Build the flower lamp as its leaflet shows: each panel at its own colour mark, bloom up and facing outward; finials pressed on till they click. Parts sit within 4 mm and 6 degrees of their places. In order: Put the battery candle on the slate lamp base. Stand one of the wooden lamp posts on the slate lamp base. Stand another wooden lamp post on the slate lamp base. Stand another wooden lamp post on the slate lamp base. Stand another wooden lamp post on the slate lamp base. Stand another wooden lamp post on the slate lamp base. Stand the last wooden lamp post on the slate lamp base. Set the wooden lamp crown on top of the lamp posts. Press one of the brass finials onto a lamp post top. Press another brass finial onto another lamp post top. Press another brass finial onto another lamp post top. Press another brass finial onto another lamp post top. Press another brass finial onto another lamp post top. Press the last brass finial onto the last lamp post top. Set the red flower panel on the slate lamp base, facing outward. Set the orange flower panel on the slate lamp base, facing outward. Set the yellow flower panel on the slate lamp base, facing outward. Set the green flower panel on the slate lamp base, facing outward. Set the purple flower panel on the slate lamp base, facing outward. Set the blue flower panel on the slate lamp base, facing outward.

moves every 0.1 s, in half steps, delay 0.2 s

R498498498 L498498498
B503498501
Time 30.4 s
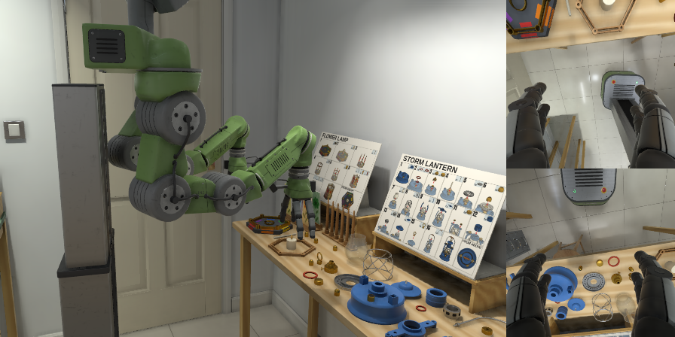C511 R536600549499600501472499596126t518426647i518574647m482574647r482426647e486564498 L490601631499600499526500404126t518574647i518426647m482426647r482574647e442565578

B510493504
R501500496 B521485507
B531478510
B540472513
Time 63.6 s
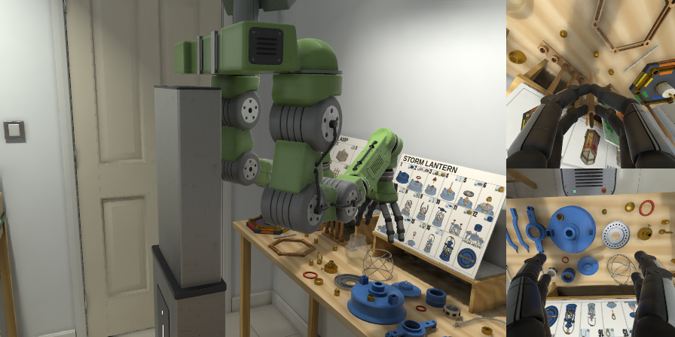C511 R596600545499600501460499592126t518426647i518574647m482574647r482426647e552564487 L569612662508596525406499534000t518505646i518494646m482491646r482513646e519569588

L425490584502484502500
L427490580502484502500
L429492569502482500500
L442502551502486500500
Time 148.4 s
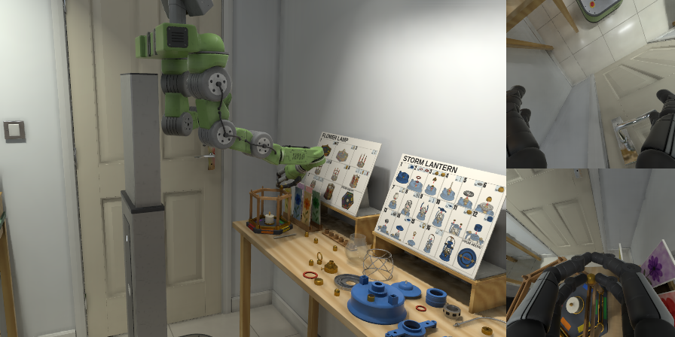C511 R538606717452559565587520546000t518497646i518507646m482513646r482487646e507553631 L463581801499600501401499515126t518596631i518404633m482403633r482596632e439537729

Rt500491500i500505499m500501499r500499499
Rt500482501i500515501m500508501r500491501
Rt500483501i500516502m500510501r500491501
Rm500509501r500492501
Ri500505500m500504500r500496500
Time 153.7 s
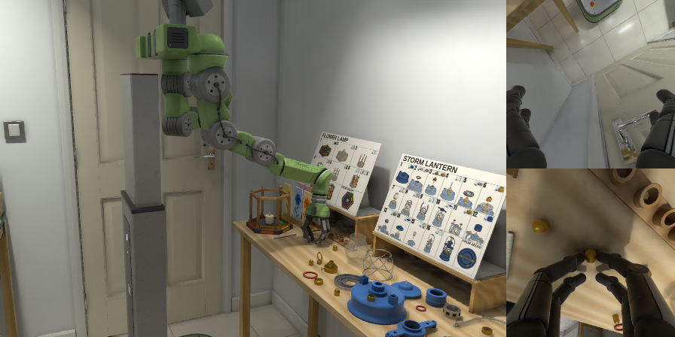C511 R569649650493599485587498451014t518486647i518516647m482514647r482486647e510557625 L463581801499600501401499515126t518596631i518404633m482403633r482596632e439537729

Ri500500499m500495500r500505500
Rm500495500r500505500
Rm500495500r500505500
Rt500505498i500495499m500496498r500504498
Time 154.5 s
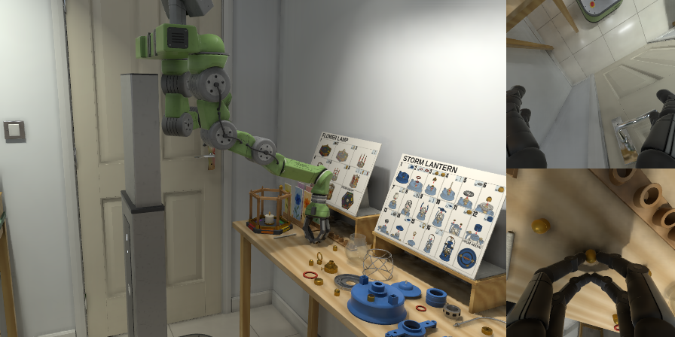C511 R569649650493599485587498451011t518488647i518515646m482505646r482494646e510557625 L463581800499600501401499515126t518596631i518404633m482403633r482596632e439537729

R498496498t500512495i500481492
R498480498
R496460503500498500500
R495442517500492502500
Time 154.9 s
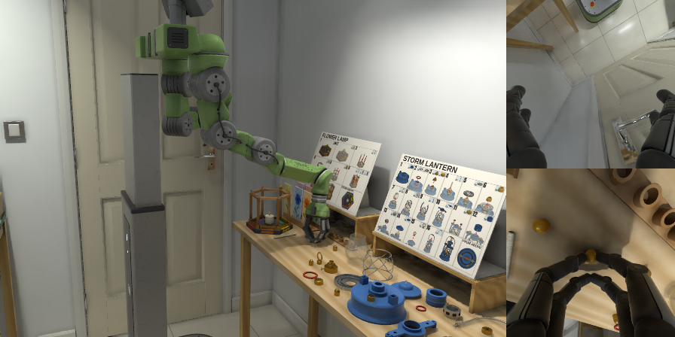C511 R569648650493599485587498451011t518488646i518515646m482505646r482494646e509557625 L463581801499600501401499515126t518596631i518404633m482403633r482596632e439537729

R491432532500486502500e490482510
R482422546500482500500e484484515
R469420554500482500500
R460420560500482502500
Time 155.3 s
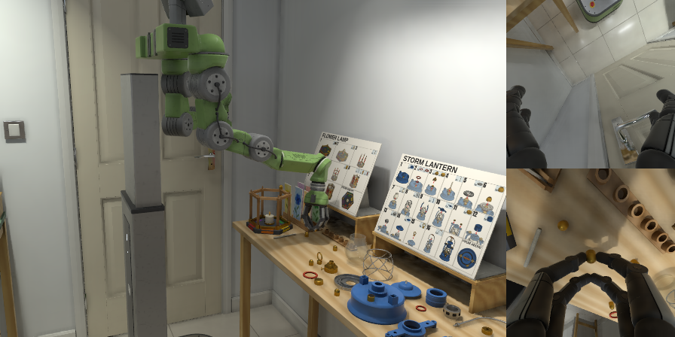C511 R567634657495599484591498459011t518488646i518515646m482505646r482494646e506554626 L463581800499600501401499515126t518596631i518404633m482403633r482596632e439537729

R454422561498484502500
R452422561498484502500
R451424559500484502500
R452428563500484502500
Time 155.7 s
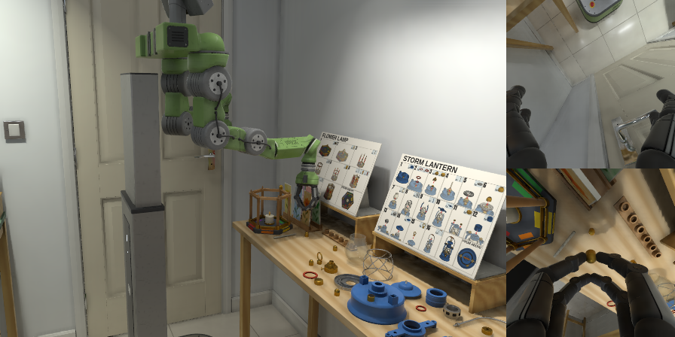C511 R558617671497599483596498471011t518488646i518515646m482505646r482494646e500548630 L463581801499600501401499515126t518596631i518404633m482403633r482596632e439537729

R453434565500484502500
R458454564500484502500
R467476556500486502500
R481498540500490502500
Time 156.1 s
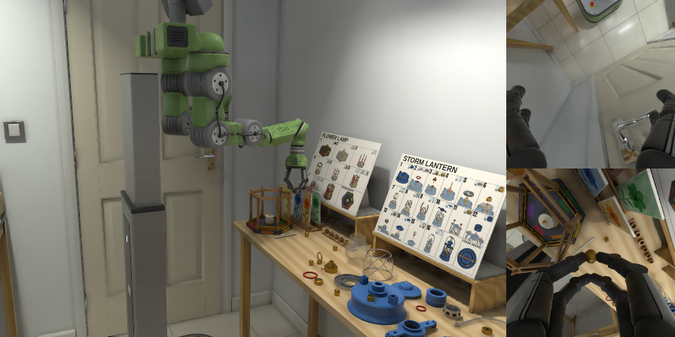C511 R549604684499599484598498483011t518488646i518515646m482505646r482494646e497541635 L463581800499600501401499515126t518596631i518404633m482403633r482596632e439537729

R488514522500494502500
R495514507
hold
hold
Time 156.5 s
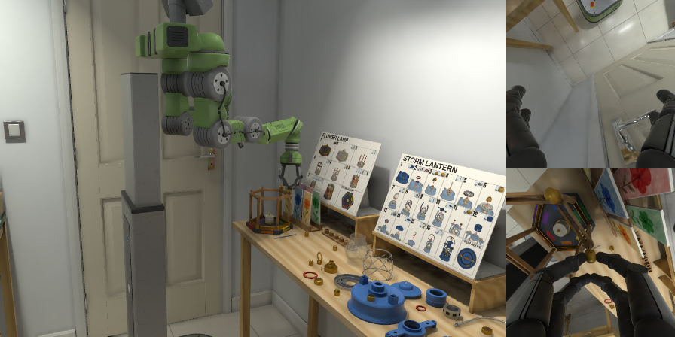C511 R546606691499599483599499488011t518488646i518515646m482505646r482494646e497541639 L463581801499600501401499515126t518596631i518404633m482403633r482596632e439537729

R498498498
hold
R496500503
R495500507
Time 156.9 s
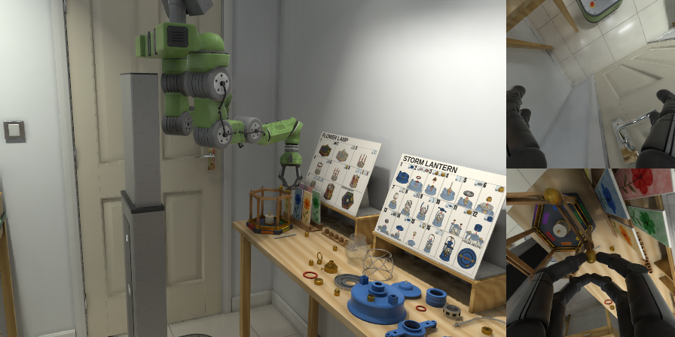C511 R546606691499599483599499488011t518488646i518515646m482505646r482494646e497541639 L463581800499600501401499515126t518596631i518404633m482403633r482596632e439537729

R495502507
R496506503
R498510498
R499510496
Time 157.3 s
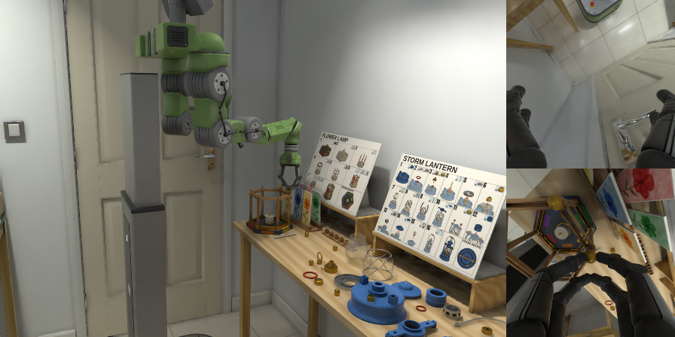C511 R545607693499599483599499488011t518488646i518515646m482505646r482494646e497541641 L463581801499600501401499515126t518596631i518404633m482403633r482596632e439537729

R499508496
R497508496
R498508498
R498510498
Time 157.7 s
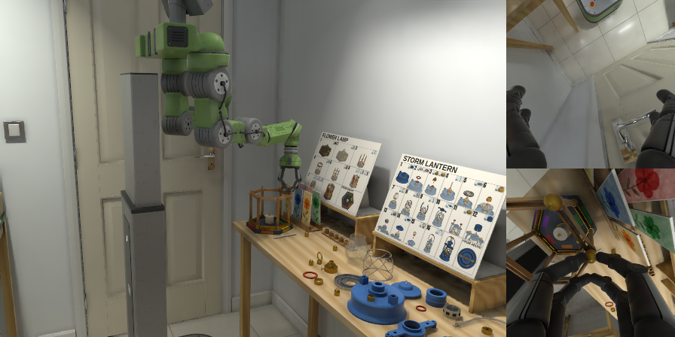C511 R545609693499599483599499487011t518488646i518515646m482505646r482494646e498542640 L463581800499600501401499515126t518596631i518404633m482403633r482596632e439537729

R497508496
R497510496
hold
R499506496
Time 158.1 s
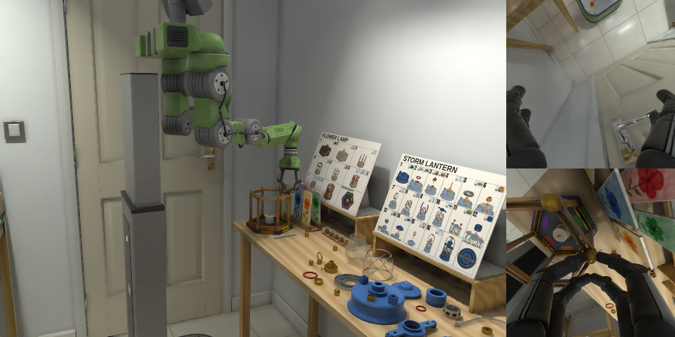C511 R545611693499599484599499488011t518488646i518514646m482505646r482494646e497542641 L463581801499600501401499515126t518596631i518404633m482403633r482596632e439537729

R499498496
hold
hold
hold
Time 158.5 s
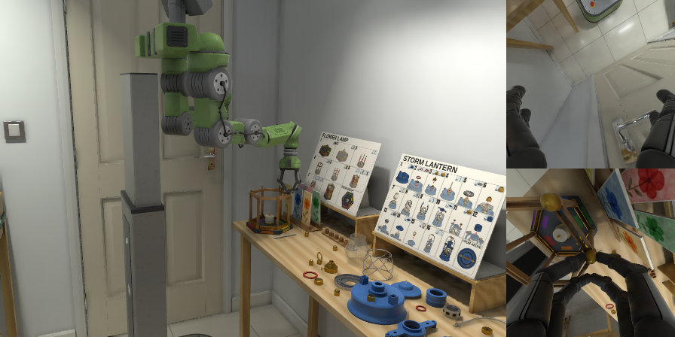C511 R545610693499599484599499488011t518488647i518514646m482505646r482494646e498542641 L463581801499600501401499515126t518596631i518404633m482403633r482596632e439537729

hold
hold
R499500496t500506497i500490496m500492496r500509496
Rt500501500i500499500m500499500r500501500
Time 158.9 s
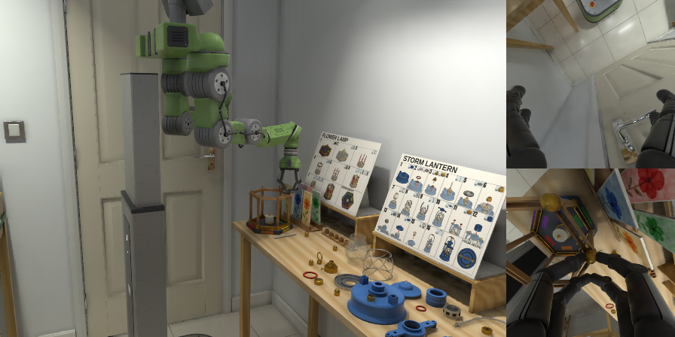C511 R545610693499599483599499488011t518488647i518514646m482505646r482494646e497542641 L463581800499600501401499515126t518596631i518404633m482403633r482596632e439537729

Rt500499500i500501500m500501500r500499500
Rt500499500i500502500m500501500r500498500
Rt500498500i500502500m500502500r500498500
Rt500497500i500502500m500502500r500498500
Rt500492500i500508500m500513500r500488500
Ri500508500m500514500r500486500
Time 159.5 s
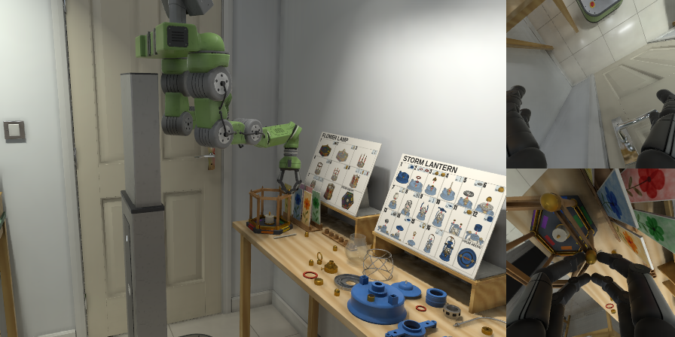C511 R545611693499599483599499488016t518485647i518517646m482508646r482492646e498542641 L463581801499600501401499515126t518596631i518404633m482403633r482596632e439537729

Ri500505500m500512500
Ri500501500
Ri500499500
hold
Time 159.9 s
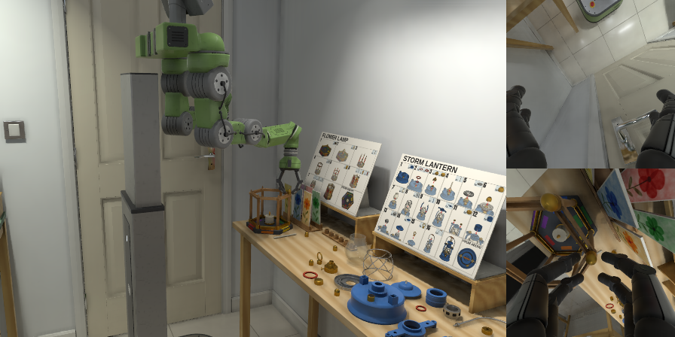C511 R545611693499599483599499488031t518478647i518524646m482521646r482479646e498542641 L463581801499600501401499515126t518596631i518404633m482403633r482596632e439537729

R499488496
R499466496
R502456486500506500500
R505462471500516500500
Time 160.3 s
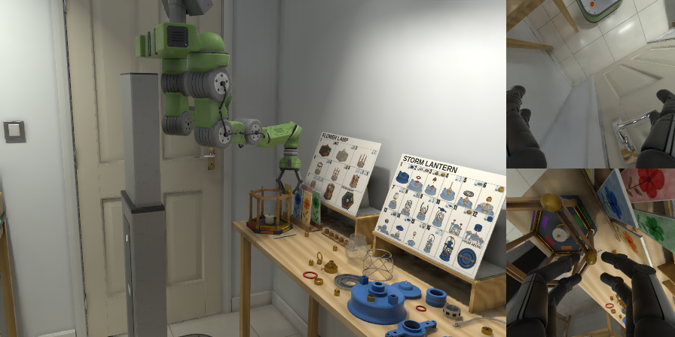C511 R545609693499599483599499488030t518477647i518523646m482523646r482477646e497541640 L463581801499600501401499515126t518596631i518404633m482403633r482596632e439537729

R511480449500526500500e501504473
R516500426500532500500e497518460
R514520408498534500500e493520450
R513530400498532500500e488520445
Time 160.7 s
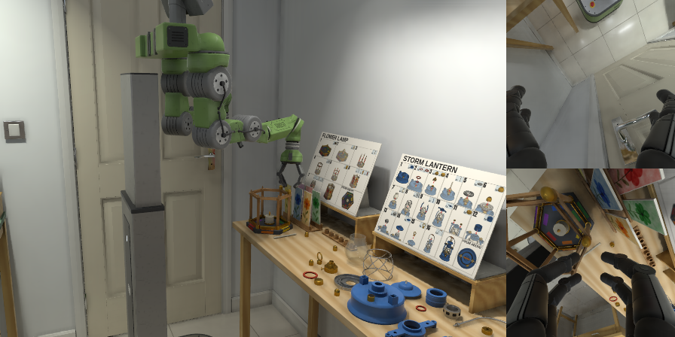C511 R547603685497599484597499474030t518477647i518523646m482523646r482477646e496541634 L463581801499600501401499515126t518596631i518404633m482403633r482596632e439537729

R510536395500532500500e484522444
R508538393500536500500e482522446
R508542393498538500500e483522450
R510546393498540500500e484522456
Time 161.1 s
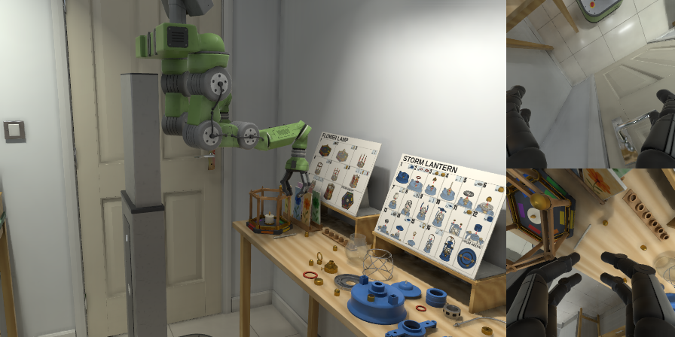C511 R550609664493599486587499451030t518477647i518523646m482523646r482477646e492546621 L463581800499600501401499515126t518596631i518404633m482403633r482596632e439537729

R510546393498540500500e485522458
R508544393498538500500
R508544393500538500500
R510542395500536498500
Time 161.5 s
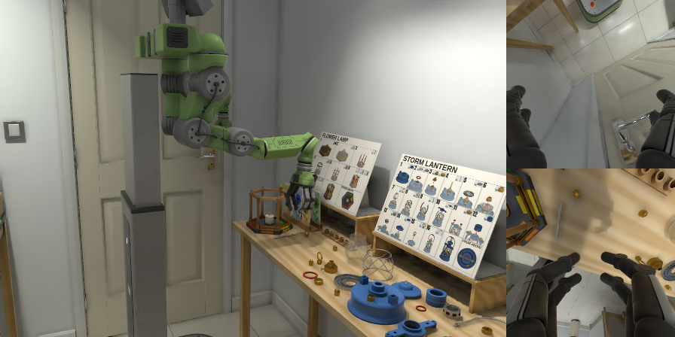C511 R552619641488599488569499428030t518477647i518523646m482523646r482477646e489550612 L463581801499600501401499515126t518596631i518404633m482403633r482596632e439537729

R510542395498534498500
R510542395498534498500
R509542399500534500500
R505540404500538500500
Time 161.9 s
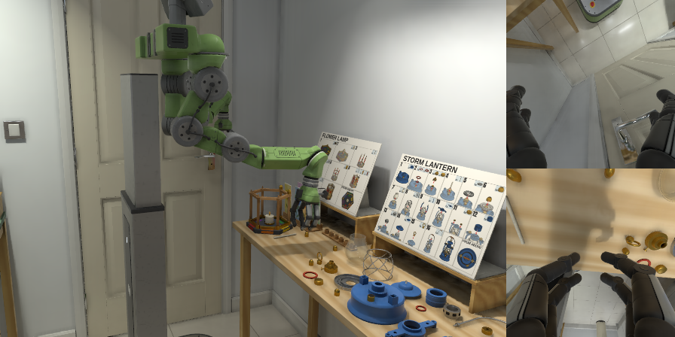C511 R555628618485599491547499412030t518477647i518523646m482523646r482477646e488554606 L463581800499600501401499515126t518596631i518404633m482403633r482596632e439537729

R503538422498534498500
R500538451498522498500
R500528478498510498500
R499514492
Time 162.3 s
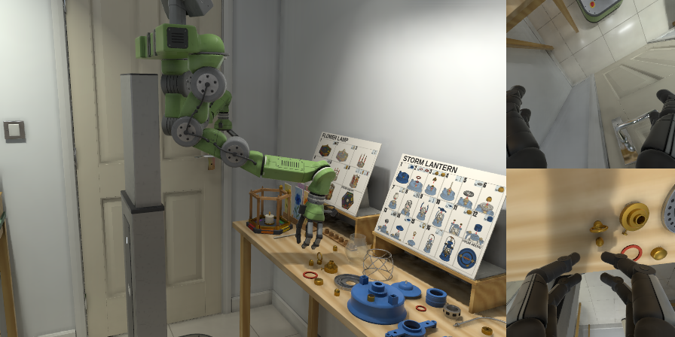C511 R556637600483598496524500403030t518477647i518523646m482523646r482477646e490557602 L463581800499600501401499515126t518596631i518404633m482403633r482596632e439537729

R500502498
hold
hold
hold
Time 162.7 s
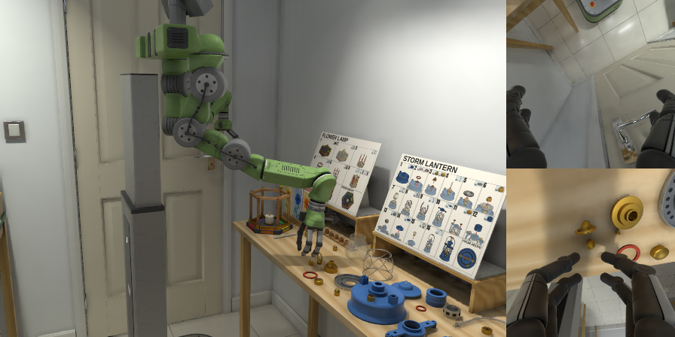C511 R556640598483599495521499402030t518477647i518523646m482523646r482477646e490557602 L463581800499600501401499515126t518596631i518404633m482403633r482596632e439537729

R500514498
R502530498
R502536498
R502532498
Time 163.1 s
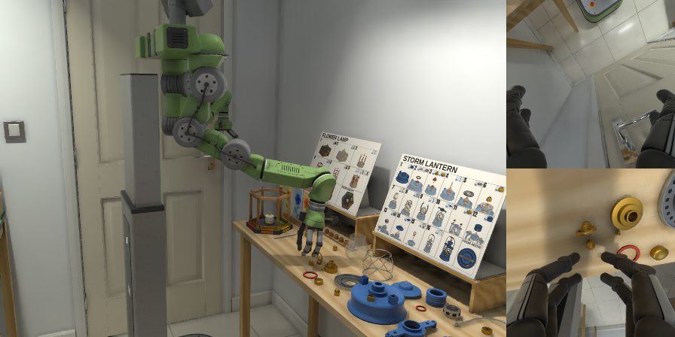C511 R556642598483599495521499402030t518477647i518523646m482523646r482477646e491558602 L463581800499600501401499515126t518596631i518404633m482403633r482596632e439537729

R500526498
R498520500
R496512501
hold
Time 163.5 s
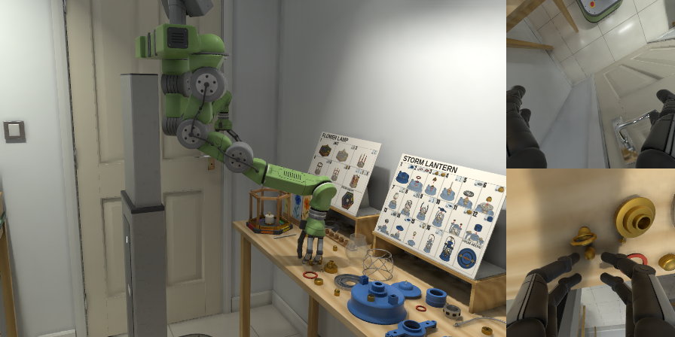C511 R556649598483598495521499402030t518477647i518523646m482523646r482477646e493560602 L463581800499600501401499515126t518596631i518404633m482403633r482596632e439537729

hold
Rt500504499i500498500m500498500r500502500
Rt500506499i500496500m500496500r500504500
Rt500505500m500496500
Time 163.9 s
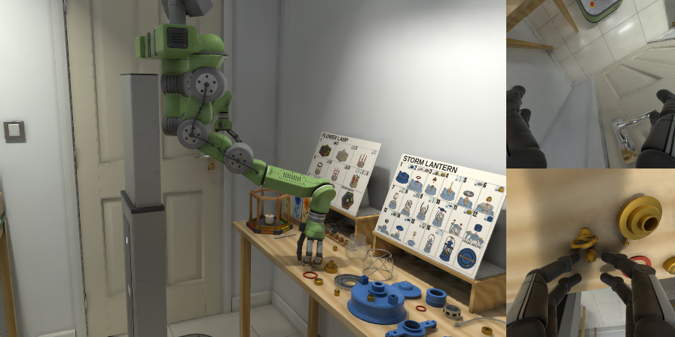C511 R556650598484599495522499402029t518478647i518523646m482523646r482478646e493560602 L463581800499600501401499515126t518596631i518404633m482403633r482596632e439537729

Rt500504500i500496500m500496500r500504500
Rt500504500i500496500m500496500r500504500
Rt500504500i500496500m500496500r500504500
Rt500504500i500496500m500496500r500504500
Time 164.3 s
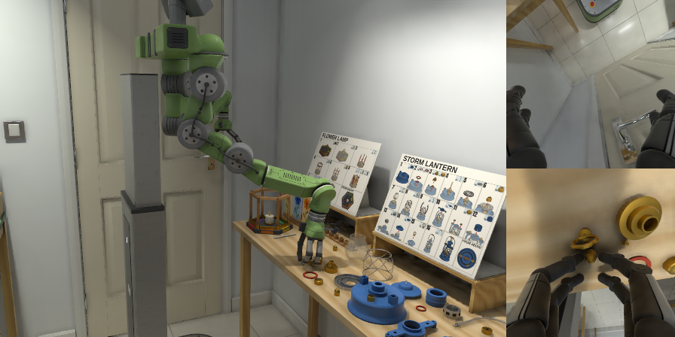C511 R556650598484599495521499402017t518485646i518518646m482518646r482483646e493560602 L463581800499600501401499515126t518596631i518404633m482403633r482596632e439537729

Rt500499500i500501500m500496500r500504500
Rm500496500r500504500
Rm500496500r500504500
Rm500495500r500504500
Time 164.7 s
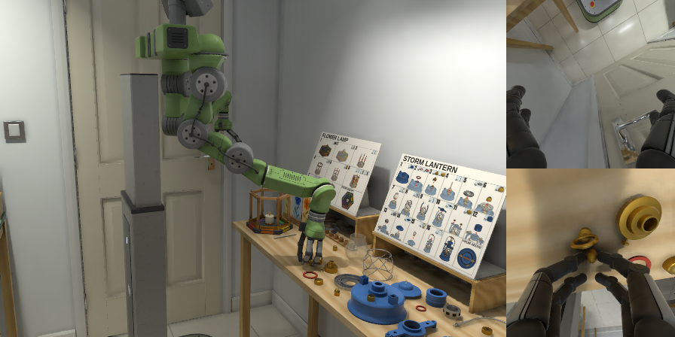C511 R556650598484599495521499402016t518485646i518518646m482513646r482487646e493560602 L463581800499600501401499515126t518596631i518404633m482403633r482596632e439537729

Rm500495500r500504500
Rm500495500r500504500
Rm500495500r500504500
Rt500501500i500499500m500499500r500501500
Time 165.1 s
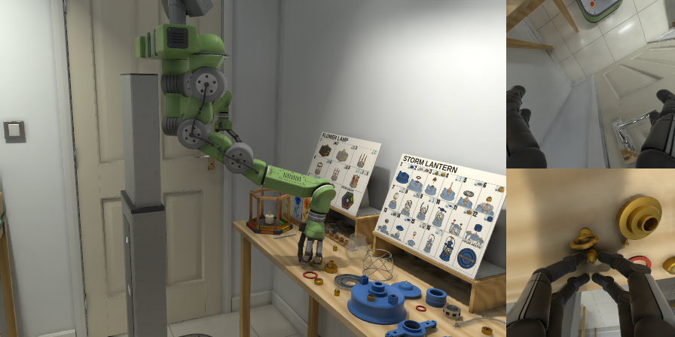C511 R556650598484599495521499402017t518485646i518518646m482507647r482492646e493560602 L463581800499600501401499515126t518596631i518404633m482403633r482596632e439537729

Rt500506498i500492497m500493496r500507496
Rt500502500i500499500m500497499r500503499
hold
Rt500505498i500493498m500491496r500508497
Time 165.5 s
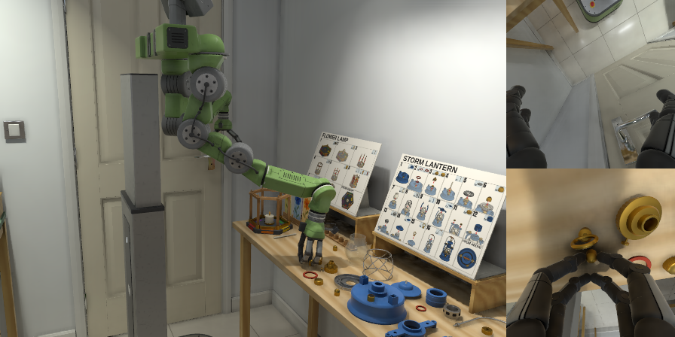C511 R556650598484599495521499402014t518487646i518516646m482506646r482493646e493561602 L463581800499600501401499515126t518596631i518404633m482403633r482596632e439537729

Rt500510496i500485494m500484492r500515492
Rt500511495i500482493m500482491r500518491
Rt500511495m500482491r500518491
hold
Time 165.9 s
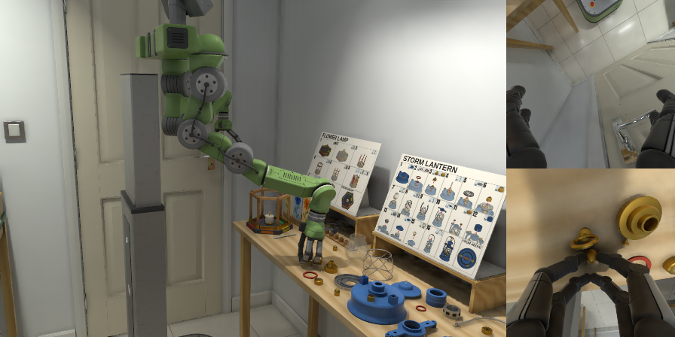C511 R556650598484599495521499402011t518488646i518515645m482505646r482494646e493561602 L463581800499600501401499515126t518596631i518404633m482403633r482596632e439537729

hold
R498480500500498500500
R499460504500496500500
R503440516500488500500
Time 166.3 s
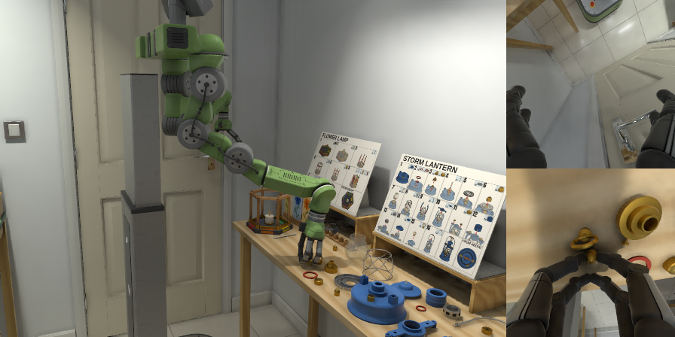C511 R556648598484599495522499402011t518488646i518515645m482505646r482494646e492560602 L463581800499600501401499515126t518596631i518404633m482403633r482596632e439537729

R505426528500480500500e491480508
R509412539500474500500e494476511
R510402547500470502500e500470514
R509400551500468502500
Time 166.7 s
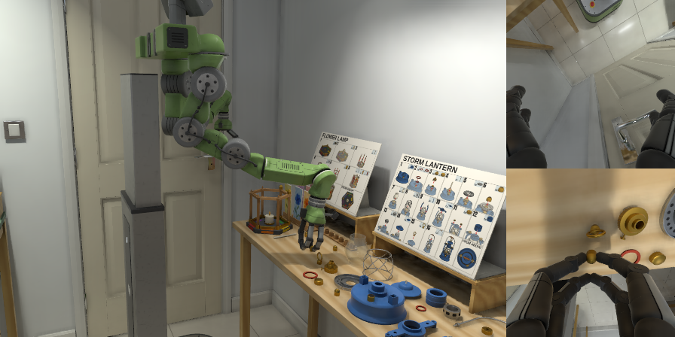C511 R557633604485599493534498406011t518488646i518515645m482505646r482494646e489556604 L463581800499600501401499515126t518596631i518404633m482403633r482596632e439537729

R507404554502468502500
R502408560502468502500e507480517
R498414569500466502500e508490521
R486434582500464502500e504496524
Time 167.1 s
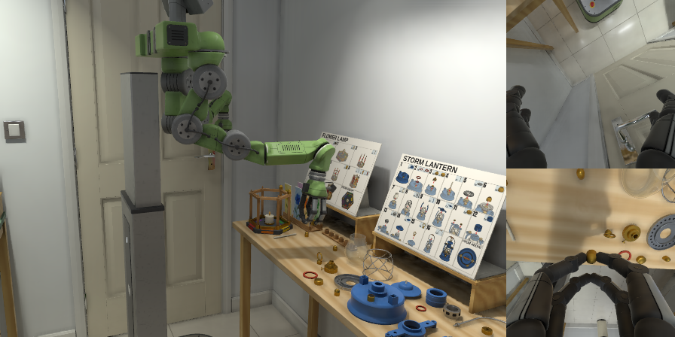C511 R559613616488599490555498417011t518488646i518515645m482505646r482494646e489549607 L463581800499600501401499515126t518596631i518404633m482403633r482596632e439537729

R474452594500464502500e501490526
R465476600500464502500e497492527
R461490600500466502500e497492529
R459498603500468502500e499496531
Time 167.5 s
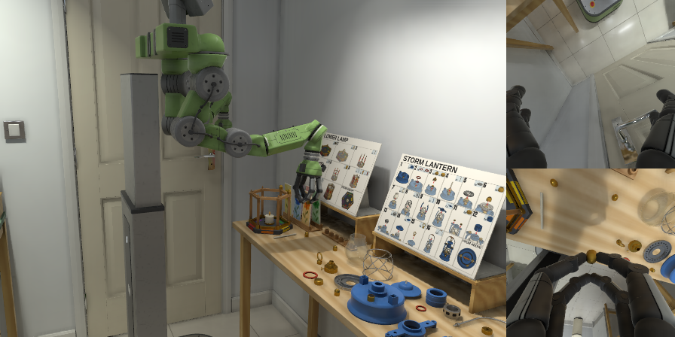C511 R555602636491599486575498434011t518488646i518515645m482505646r482494646e489548612 L463581800499600501401499515126t518596631i518404633m482403633r482596632e439537729

R459500605502470502500e502498536
R459500603502470502500e505498538
R457498601502468502500
R457496601502468500500
